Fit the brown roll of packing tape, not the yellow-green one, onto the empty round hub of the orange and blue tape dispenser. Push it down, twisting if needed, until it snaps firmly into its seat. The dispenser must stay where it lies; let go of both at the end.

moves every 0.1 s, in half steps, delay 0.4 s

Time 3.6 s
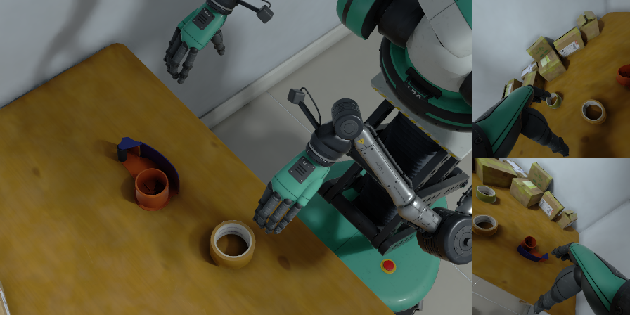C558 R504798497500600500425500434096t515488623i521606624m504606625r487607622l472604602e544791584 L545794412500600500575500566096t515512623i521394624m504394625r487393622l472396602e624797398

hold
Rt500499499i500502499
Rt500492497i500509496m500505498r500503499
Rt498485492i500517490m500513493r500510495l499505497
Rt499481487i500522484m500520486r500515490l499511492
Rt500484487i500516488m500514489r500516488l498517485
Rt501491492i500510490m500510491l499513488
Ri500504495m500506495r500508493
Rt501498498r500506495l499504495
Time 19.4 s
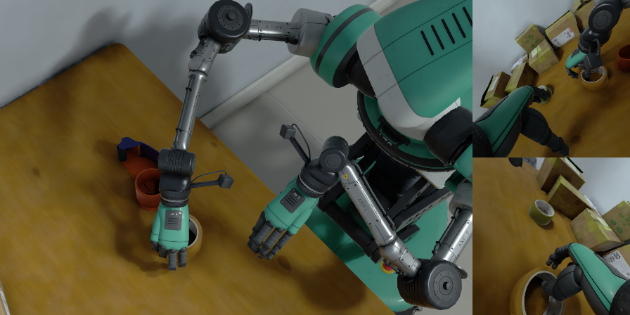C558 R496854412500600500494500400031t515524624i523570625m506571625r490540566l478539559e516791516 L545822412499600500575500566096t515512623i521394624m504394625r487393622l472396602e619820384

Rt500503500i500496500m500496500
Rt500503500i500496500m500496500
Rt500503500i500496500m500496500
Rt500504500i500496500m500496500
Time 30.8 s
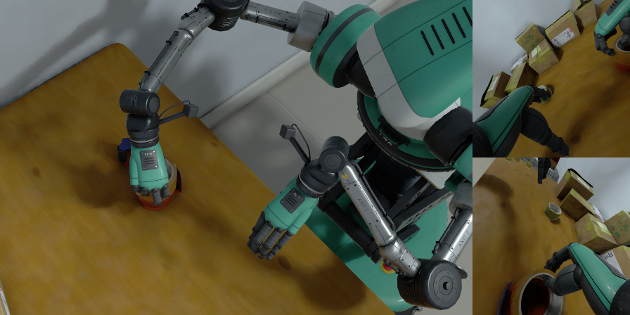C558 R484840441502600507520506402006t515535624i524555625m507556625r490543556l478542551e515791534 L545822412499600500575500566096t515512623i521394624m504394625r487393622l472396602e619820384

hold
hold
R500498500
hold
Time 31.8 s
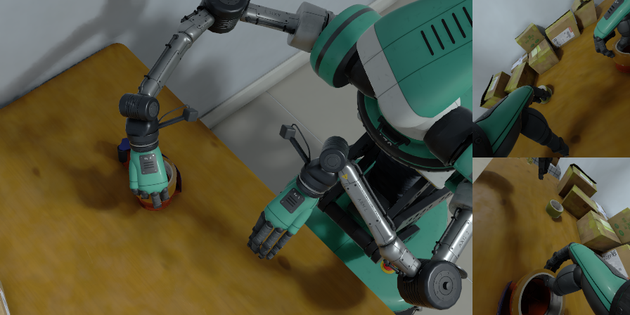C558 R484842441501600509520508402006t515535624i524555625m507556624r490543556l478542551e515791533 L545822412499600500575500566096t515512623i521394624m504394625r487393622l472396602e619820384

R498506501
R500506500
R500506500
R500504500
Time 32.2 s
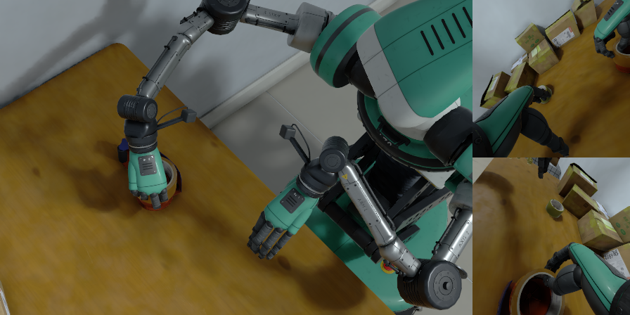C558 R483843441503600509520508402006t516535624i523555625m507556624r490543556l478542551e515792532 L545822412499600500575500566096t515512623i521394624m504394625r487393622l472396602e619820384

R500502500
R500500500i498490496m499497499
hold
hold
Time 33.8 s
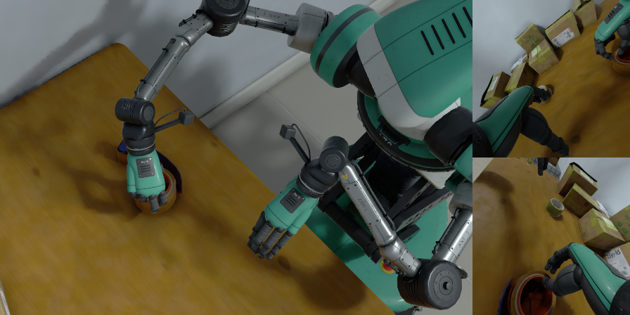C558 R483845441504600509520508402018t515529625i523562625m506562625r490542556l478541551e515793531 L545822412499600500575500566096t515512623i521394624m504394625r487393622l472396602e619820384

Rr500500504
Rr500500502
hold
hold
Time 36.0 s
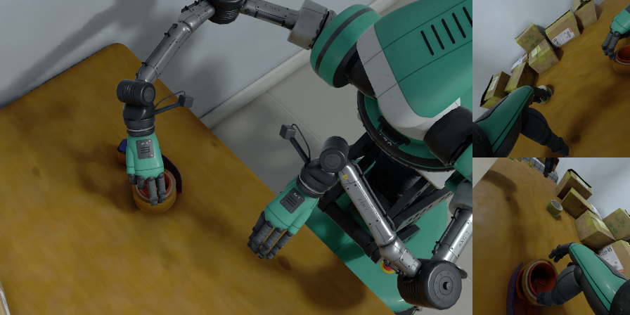C558 R481845450501600501520501402074t515502625i524591626m506591626r490540566l478539560e516795543 L545822412499600500575500566096t515512623i521394624m504394625r487393622l472396602e619820384

hold
R502500499
R503500497
R503504497
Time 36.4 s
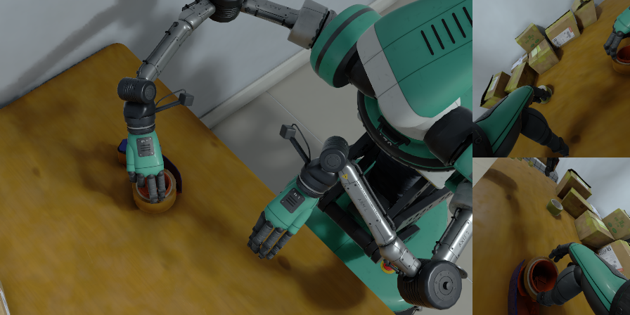C558 R481845451500600501520501402074t515502625i524591626m506591626r490540566l478539560e516796544 L545822412499600500575500566096t515512623i521394624m504394625r487393622l472396602e619820384

R502506499
R500508500
R500508500
R500508500
R500508500
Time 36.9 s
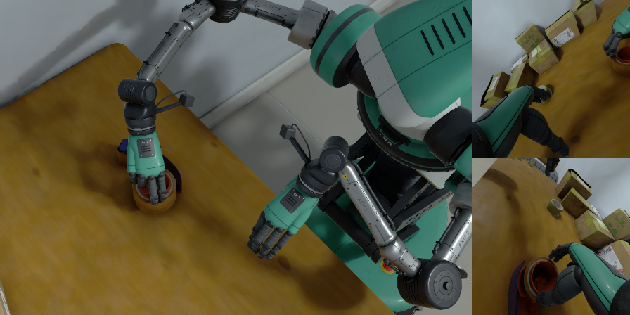C558 R481846450500600501520501402074t515502625i524591626m506591626r490540566l478539560e516796544 L545822412499600500575500566096t515512623i521394624m504394625r487393622l472396602e619820384

R500506500
R500508500t500501500m500501500
R500510500
R500512500
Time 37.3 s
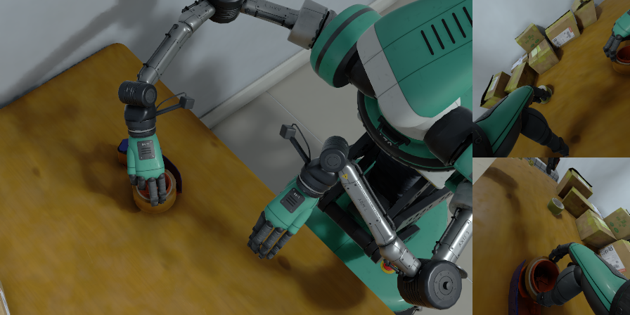C558 R481848450500600501520501402075t515501625i524591626m506591626r490540566l478539560e516796544 L545822412499600500575500566096t515512623i521394624m504394625r487393622l472396602e619820384

Rt499502500
hold
Rm500502501
Rt499503500
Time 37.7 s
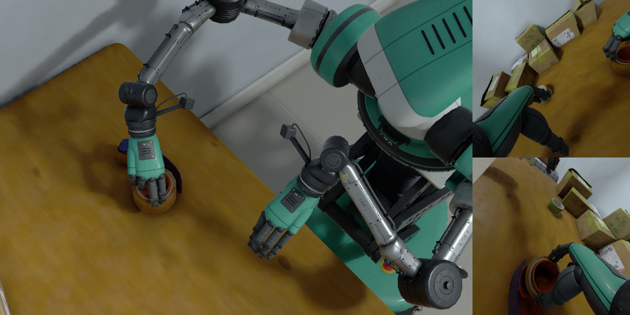C558 R481848450500600500520500402076t515501624i524591626m507591625r490540566l478539560e516796544 L545822412499600500575501566096t515512623i521394624m504394625r487393622l472396602e620820384

Rt499504500m499503501
R500514500
R500516500
R498518501t500505500
R498522501m500504501
R498524501
R498528501t500506501m500504502
hold
R498530501
R498532501t500507501m500505502
hold
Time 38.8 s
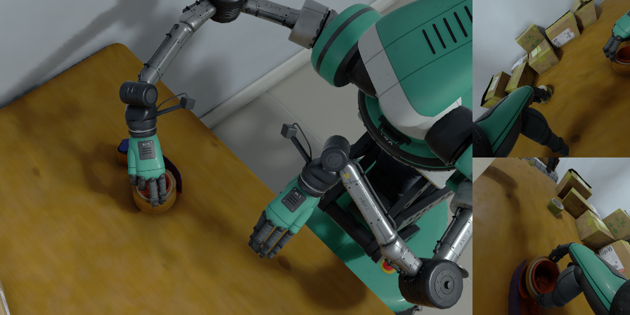C558 R481848450499600499520499402076t515500624i524592626m506591625r490540566l478539560e516796544 L545822412499600500575501566096t515512623i521394624m504394625r487393622l472396602e620820384

Rt500508501m499506502
hold
Rt500509501m499507502
R499534502
R499536502t500510501
R498540501m499507502
R498542501
R498544501503500497500t500510501m500508502
R498546501t500511501
hold
Rm499509502
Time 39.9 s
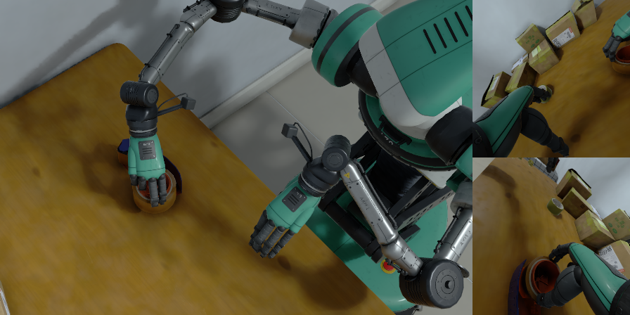C558 R481848450499600499520499402076t515500624i524592626m506591625r490540566l478539560e516796544 L546822412499600500575501566096t515512623i521394624m504394625r487393622l472396602e620820384

Rt501512501
Rm499510502
Rt501513501
R496540501m500510502
R498532501
R498524501m500510502
R500514500t501513500
R499508498m499509501
R500502500t500502501i500504500m499508500
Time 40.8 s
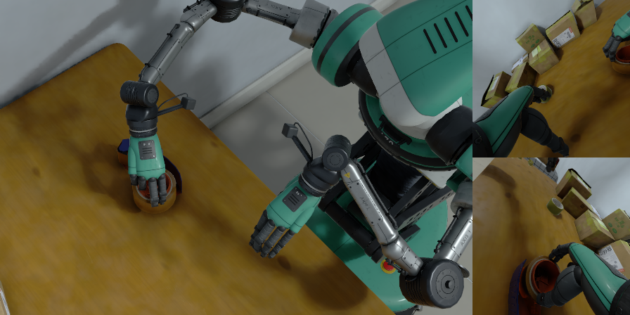C558 R481848450499600499520499402075t515501624i524592626m506592625r490540566l478539560e516796544 L546822412499600500575501566096t515512623i521394624m504394625r487393622l472396602e619820384

R500498500t500492502i500510500m499513499
R500496500t500483500i499514498m500518497 L500500500
R500496500t500481497i500509498m501505498
R500496500t500486497i500502500m501496500
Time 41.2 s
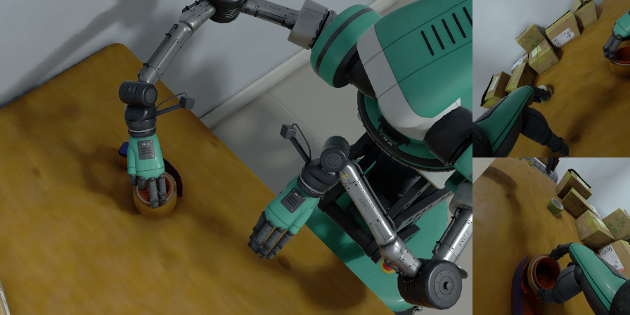C558 R481847450500600500520500402072t516510625i524594625m506600627r490540566l478539560e516796544 L545822412499600500575501566096t515512623i521394624m504394625r487393622l472396602e619820383

R501498502t500493498m500493501
hold
Rm500498500
R500502500
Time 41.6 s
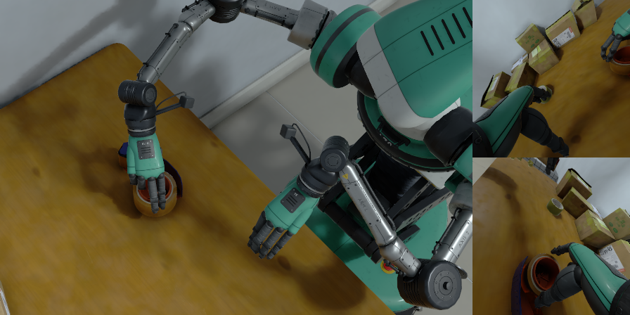C558 R481846450500600500520500402096t515490624i524607624m506611625r490540566l478539560e516796544 L545822412499600500575501566096t515512623i521394624m504394625r487393622l472396602e619820384

R501502502
R501502502
hold
R500504500
R500506500
R501508502
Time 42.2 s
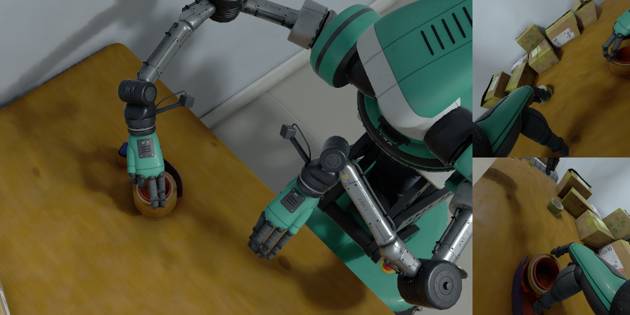C558 R481846451500600500520500402096t516488623i524604625m506606625r490540566l478539560e516796545 L545822412499600500575501566096t515512623i521394624m504394625r487393622l472396602e619820384

R501510502
R500514500
R500516500
R500520500i500502499
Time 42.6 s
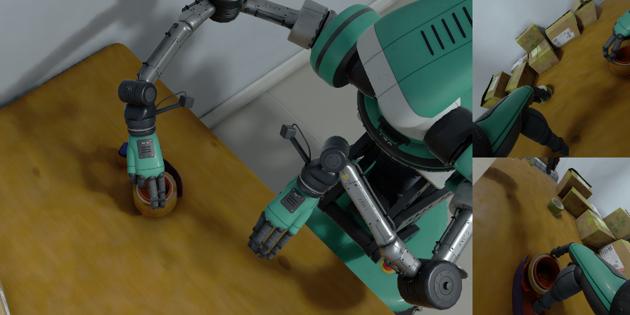C558 R481847451500600500520500402096t516488623i524604625m506606625r490540566l478539560e516796545 L545822412499600500575500566096t515512623i521394624m504394625r487393622l472396602e620820384

R498524501
R499526502
R499526502
R498514501
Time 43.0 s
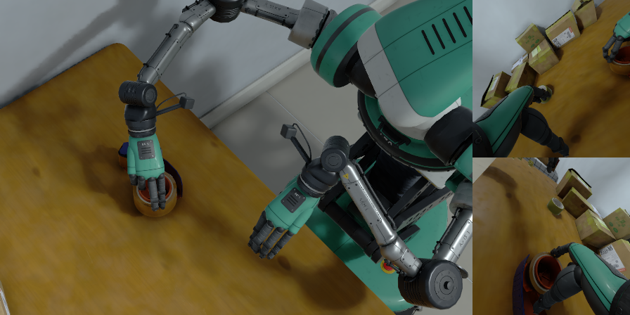C558 R481849451500600499520499402096t516488623i524605625m506607625r490540566l478539560e516796545 L545822412499600500575501566096t515512623i521394624m504394625r487393622l472396602e620820384

Ri500503499 L501498502
hold
Rt499502501i500503499
R500502500
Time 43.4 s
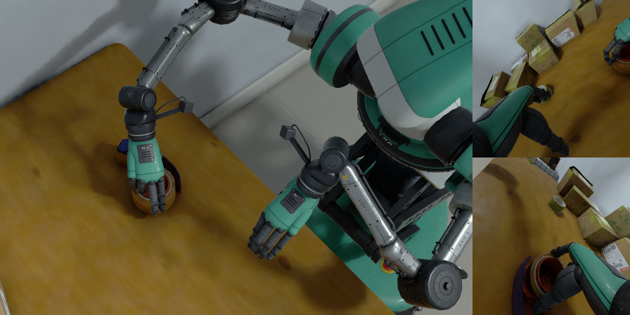C558 R481852451501600500520500402096t516486623i524604625m506606625r490540566l478539560e516797545 L545822412499600500575500566096t515512623i521394624m504394625r487393622l472396602e619820383

Ri500499500 L500500500
hold
Rt500505501i500494501m500495500
Ri500492501
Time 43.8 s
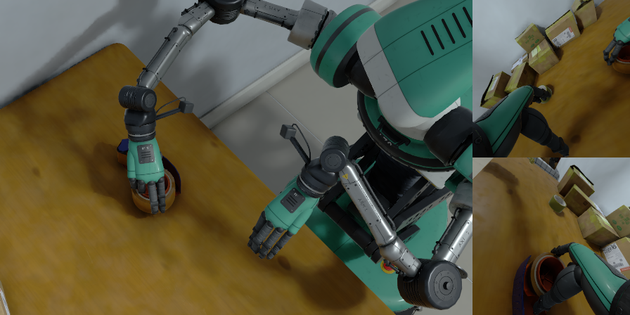C558 R481852451500600500520500402096t515488623i524607624m506606625r490540566l478539560e516797545 L545822412499600500575500566096t515512623i521394624m504394625r487393622l472396602e619820384

Rm500495500
Rt500504501i500497501m500499500
Rt500510502i500496501m500497500r500500499l501501499
Rt500516503i499493502m500495501r500500497l501501497
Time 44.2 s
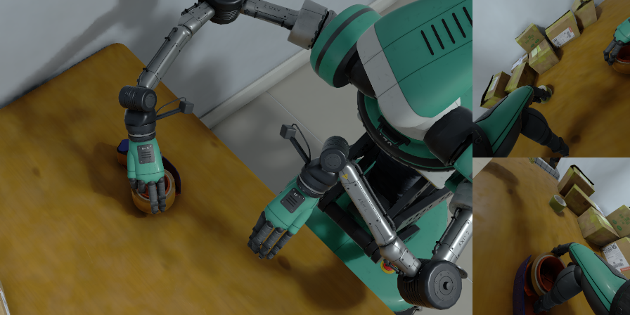C558 R481852451500600500520500402096t515490623i524603625m506603625r490540566l478539560e516797545 L545822412499600500575500566096t515512623i521394624m504394625r487393622l472396602e619820384

Rt500520503i499490502m500493501
Rt500518503m500492501r500500497l501500497
Rr500500497
Rr500500497l500500498
R500498500r500500497l500500498
hold
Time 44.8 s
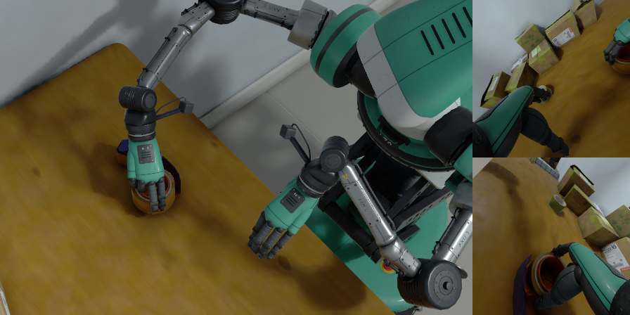C558 R481852451500600500520500402094t515493624i524601625m506601625r490540563l479540557e516797545 L545822412499600500575500566096t515512623i521394624m504394625r487393622l472396602e619820384

R500496500r500501497l500501498
R500494500
R500492500
R502492499r499501499l500501498
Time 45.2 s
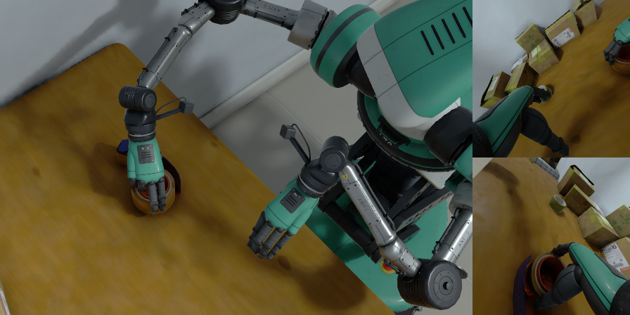C558 R481852451500600500520500402094t515492624i524601625m506601625r491540560l479540554e516797545 L545822412499600500575500566096t515512623i521394624m504394625r487393622l472396602e619820384

R502492501
hold
R500496500i499489502r500501499
R500496500
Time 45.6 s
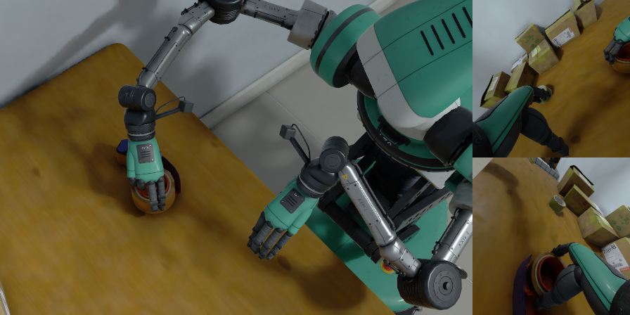C558 R481851451500600500520500402094t515493624i524601625m506601625r490541557l479541552e516797545 L545822412499600500575500566096t515512623i521394624m504394625r487393622l472396602e619820384

hold
hold
hold
R501500502
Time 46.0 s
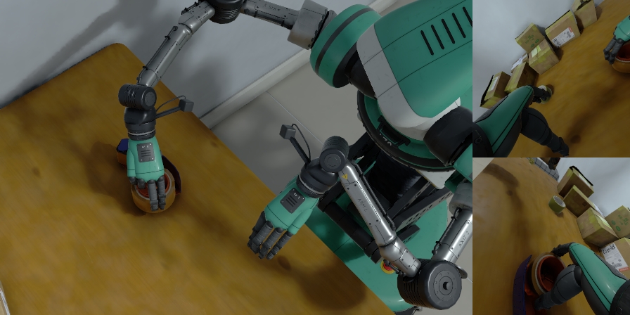C558 R481851451500600500520500402094t515493624i524601625m506601626r490542556l478541551e516797545 L545822412499600500575500566096t515512623i521394624m504394625r487393622l472396602e619820384

R501502502
R499504504
R499504504
R499502502
R500502500
R501500502
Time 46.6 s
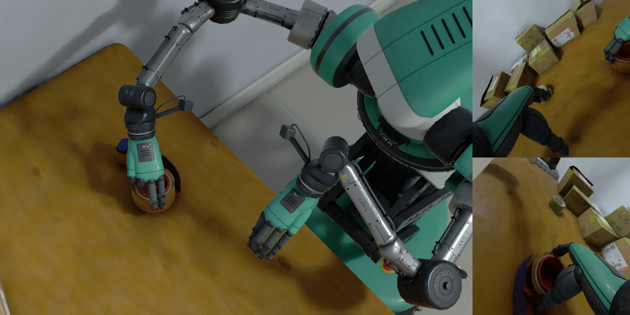C558 R481851451500600500520500402094t515493624i524601625m506601626r490542556l478541551e516797545 L545822412499600500575500566096t515512623i521394624m504394625r487393622l472396602e619820384

R501500502
hold
hold
Rt500508501i500495501m500496500
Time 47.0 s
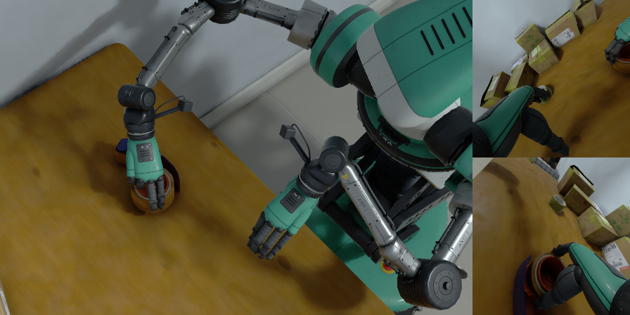C558 R480852452500600500520500402094t515492624i524601625m506601626r490542556l478541551e516797545 L545822412499600500575500566096t515512623i521394624m504394625r487393622l472396602e619820384

Rt500499500i500499500m500499500
Ri500501500m500501500
Rt500499500i500502500m500502500
Rt500499500i500502500m500503500
Rt500499500i500502500m500503500
Rt500497499i499503499r500500503l500500502
Rr500499504l500499503
R500498500t500499500r500497504l501498506
R500494500t500501500r500499505l500499504
R500488500i500499501r500500504l500500503
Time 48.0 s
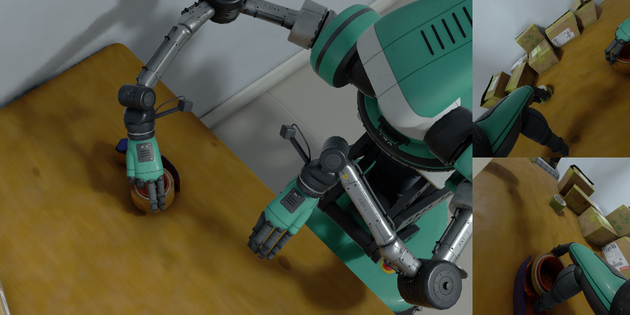C558 R480852452500600500520500402096t515488623i524605624m506605625r490542556l478541551e516797545 L545822412499600500575500566096t515512623i521394624m504394625r487393622l472396602e620820384

R500480500r500501503l500500502
R500474500r500500502
R502468501r500500502l500500501
R502464501l500500501
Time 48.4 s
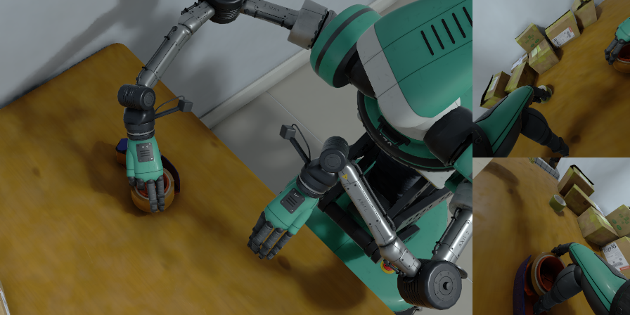C558 R480852452500600500520500402096t515487623i523607624m506606625r490540562l478540557e516797545 L545822412499600500575500566096t515512623i521394624m504394625r487393622l472396602e619820384

R501462502r500500501e503498503
R501460502
R503462503l501499501
R505460505
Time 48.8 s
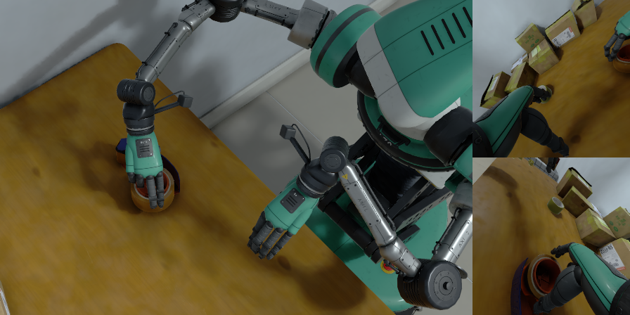C558 R480846452500600500520500402096t515487623i523606624m506606625r490541565l478540558e517795545 L545822412499600500575500566096t515512623i521394624m504394625r487393622l472396602e620820384

R507460509
R508462512
R509466516
R512470520
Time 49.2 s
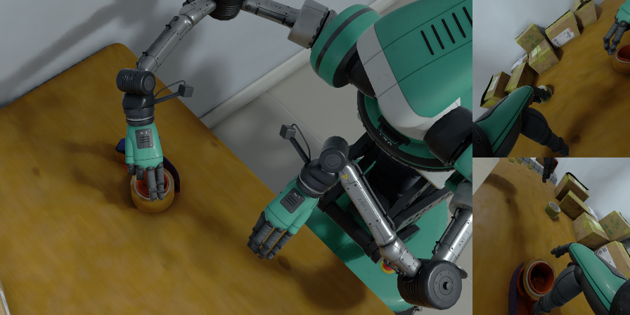C558 R481838452500600500520500402096t515487623i523606624m506606625r490540566l479539560e517794546 L545822412499600500575500566096t515512623i521394624m504394625r487393622l472396602e620820384

R515474523
R515478523
R513482523
R512488521
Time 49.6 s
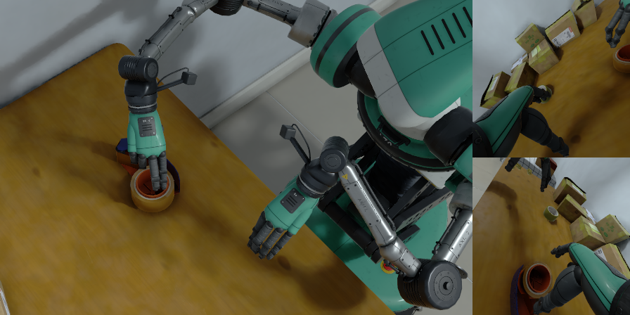C558 R482831455500600500520500402096t515487623i523606624m506606625r490540566l479539560e518792548 L545822412499600500575500566096t515512623i521394624m504394625r487393622l472396602e620820384

R509492516
R507496509
R503498503
hold
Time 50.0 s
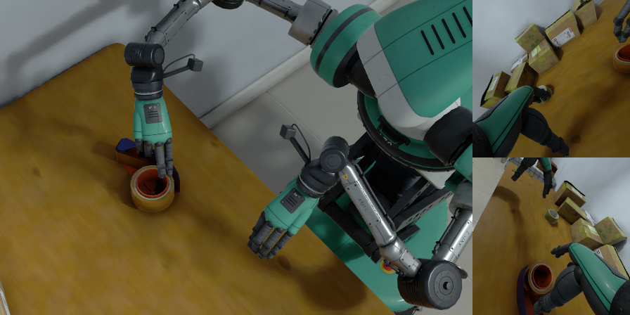C558 R485826460500600500520500402096t515487623i523606624m506606625r490540566l479539560e520792554 L545822412499600500575500566096t515512623i521394624m504394625r487393622l472396602e620820384

hold
hold
hold
hold
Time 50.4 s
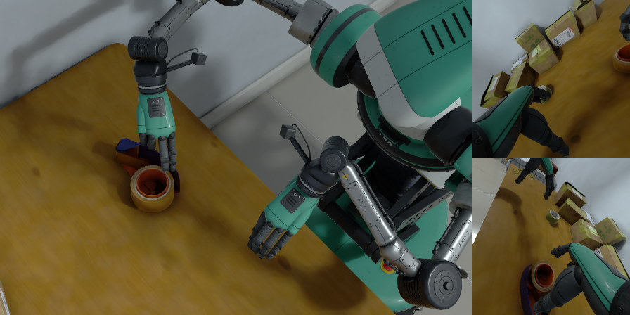C558 R486825462500600500520500402096t515487623i523606624m506606625r490540566l479539560e521793555 L545822412499600500575500566096t515512623i521394624m504394625r487393622l472396602e620820384

hold
hold
hold
hold
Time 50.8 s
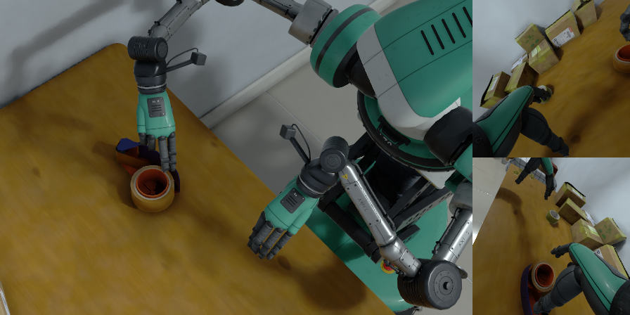C558 R486825462500600500520500402096t515487623i523606624m506606625r490540566l479539560e521792555 L545822412499600500575500566096t515512623i521394624m504394625r487393622l472396602e620820384

hold
hold
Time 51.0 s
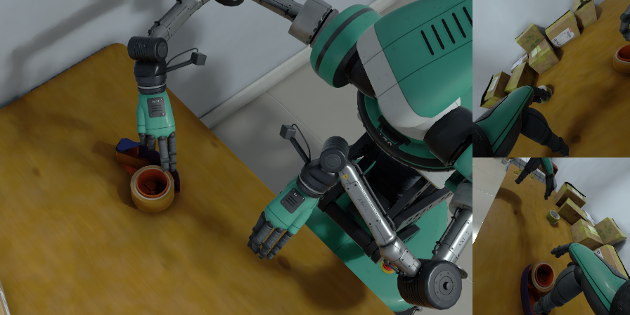C558 R486825462500600500520500402096t515487623i523606624m506606625r490540566l479539560e521792555 L545822412499600500575500566096t515512623i521394624m504394625r487393622l472396602e620820384

hold
hold
hold
hold
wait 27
done
